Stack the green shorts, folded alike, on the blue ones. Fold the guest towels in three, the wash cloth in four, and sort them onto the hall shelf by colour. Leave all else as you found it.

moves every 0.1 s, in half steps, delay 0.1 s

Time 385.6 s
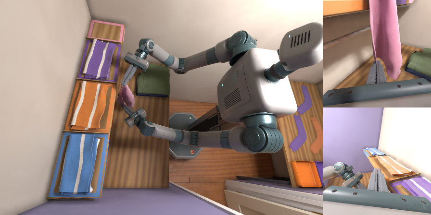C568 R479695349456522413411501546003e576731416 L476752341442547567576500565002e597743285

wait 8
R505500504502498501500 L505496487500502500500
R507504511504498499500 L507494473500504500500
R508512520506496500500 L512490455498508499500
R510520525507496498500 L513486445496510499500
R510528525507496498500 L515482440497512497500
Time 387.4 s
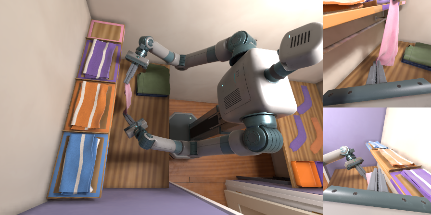C568 R482704357461532414409500541003e579730424 L481747324451551571583501556002e594743268

R530556511515492495500 L527462448499514497500
R532556507515492495500e517504512 L528460451497514497500
R533556503512492496500 L533460454496514499500
R534554499512494496500 L536460460498516499500
R536556494514494496500 L538460465498516499500
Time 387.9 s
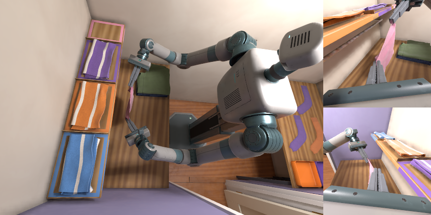C568 R488716359467541415407499536003e583731427 L486739314458553574587501549002e590741256

R537556490514494496500 L537460468498516499500
R533548490512496496500 L532464475499514497500
R527538495510498497500 L525472483501512498500e487492483
R517524500 L516482491
R507510505
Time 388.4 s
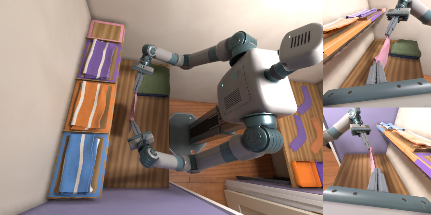C568 R495729356472549417405499531003e589733428 L494731307469555578593500537002e588738248

R502502507503500499500
hold
hold
hold
hold
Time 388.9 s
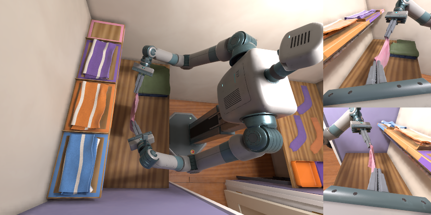C568 R496730356473549417405500531003e589734428 L495730307470554578593500536002e588738248

hold
hold
hold
hold
hold
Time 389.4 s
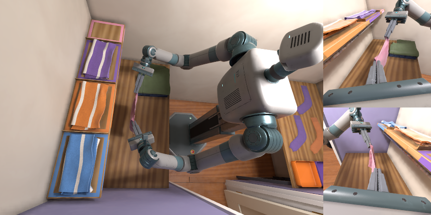C568 R496730356473550417405500531003e589734428 L495730307470554578593500536002e588738248

hold
hold
hold
hold
hold
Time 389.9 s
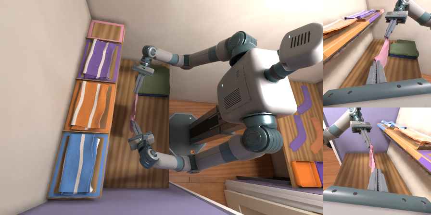C568 R496730356473550417405500531003e589733428 L495730307470554578593500536002e588738248

hold
hold
hold
hold
hold
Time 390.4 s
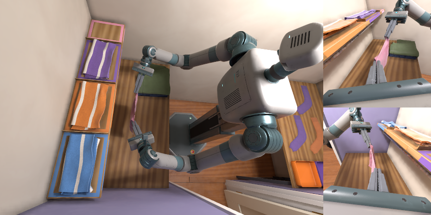C568 R496730356473550417405500531003e589733428 L495730307470554578593500536002e588738248

hold
hold
hold
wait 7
R498498506499504496500 L498498495497498503500
R496500505497508490500 L495498496494496504500
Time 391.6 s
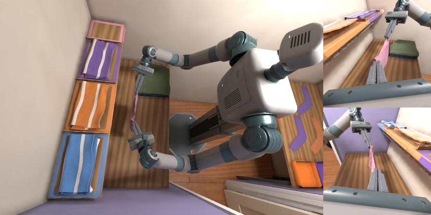C568 R496730356473550417405500531003e589733428 L495730307470554578593500536002e588738248

R492500504493516483500 L492498497489496507500
R490500505491520478500 L491500497487496508500
R488500504490522475500e502508477 L489502496485494507500
R487502502488524474500 L489502496482494509500
R487502500488524474500 L487502495482494509500
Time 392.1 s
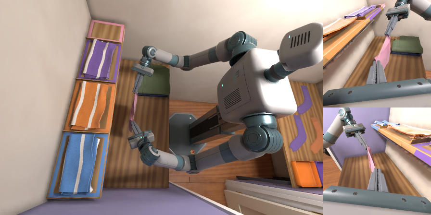C568 R494730356471548417410514540003e589735426 L493731307466559573592507537002e587738247

R487502500488524474500 L487502495482494509500
R489500500488524474500 L488504498482494509500
R489502500488522474500 L488504498482494509500
R491500501488522474500 L490504499484496509500
R492500499485522476500 L491502497484496509500
